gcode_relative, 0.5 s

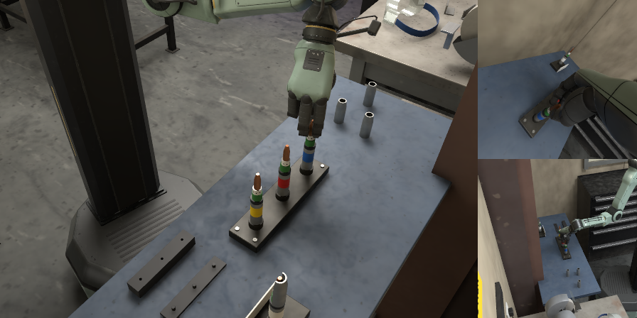R 588 201 154, -1 0 -100, 57 -82 -1, 10, tips 19 41 149, 31 72 150, 7 69 149, -13 51 69. Base. Camera 1077 -351 767, -57 43 -70, 60 80 0

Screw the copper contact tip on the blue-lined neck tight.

G91 G1 X-2.0 Y-1.2 Z0.4 A0.1 B0.0 C40.9 S14.6
M100 (index) 0.0 -1.4 -0.1
M100 (middle) 1.0 -0.7 0.9
M100 (ring) 0.1 -2.3 6.4
